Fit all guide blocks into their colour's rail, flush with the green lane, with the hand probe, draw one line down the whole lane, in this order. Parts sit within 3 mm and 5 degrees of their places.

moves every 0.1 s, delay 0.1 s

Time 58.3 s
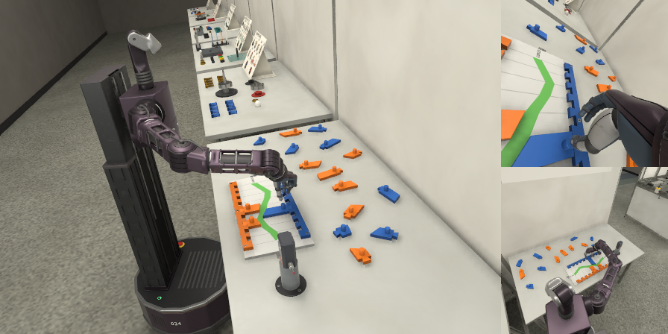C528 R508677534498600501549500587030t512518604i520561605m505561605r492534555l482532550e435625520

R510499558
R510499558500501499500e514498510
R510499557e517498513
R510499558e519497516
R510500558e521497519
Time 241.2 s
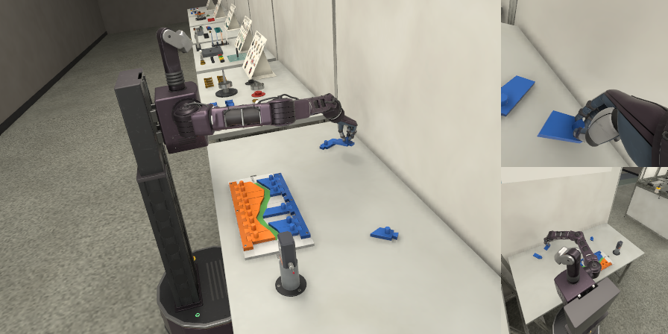C528 R579673614500600500593500537007t513529605i522550606m505547605r491536547l483532545e513614556

B498501486
hold
hold
hold
hold
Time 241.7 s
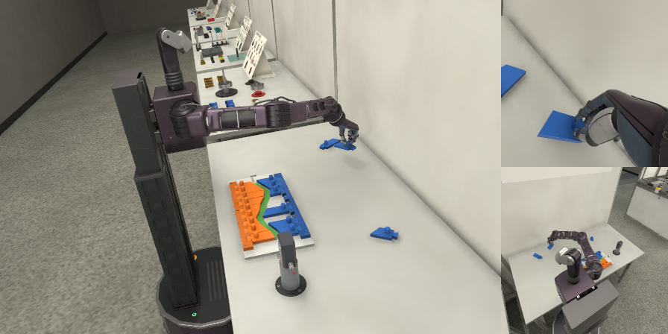C528 R579673605500600500595500532007t513529605i522550606m505547605r491536547l483532545e510614551

hold
R488499491500496500500
R476499480501491500500
R465498468501487500500
R460498464501485501500
R456499462501484501500e474496444
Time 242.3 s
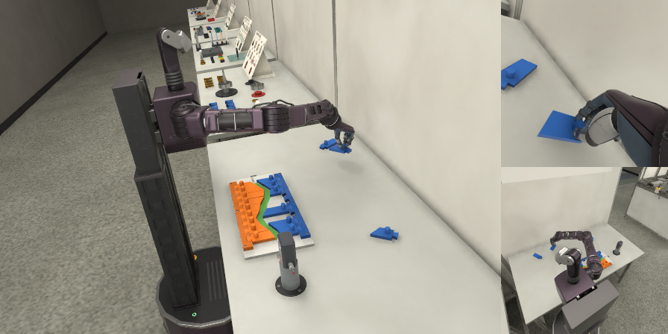C528 R573673600500600500592500539007t513529605i522550606m505547605r491536547l483532545e507613539

R456499463501483502500e471495449
R456499462501483502500
R456500462501483502500
R456499462501483501500
R456500462500483502500
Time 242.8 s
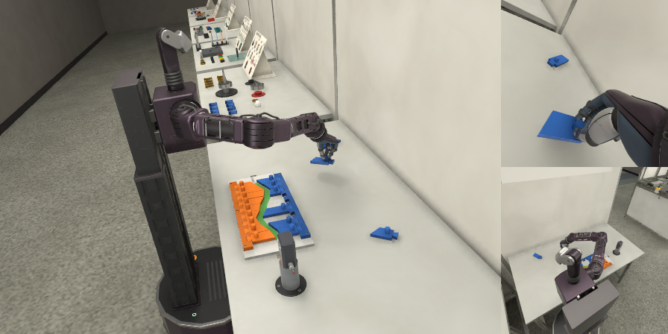C528 R552673580499600502578500563007t513529605i522550606m505547605r491536547l483532545e492612513

R457500463500484502500
R457499462500484502500
R457499462501483502500
R456500462501483502500
R457500463500483502500
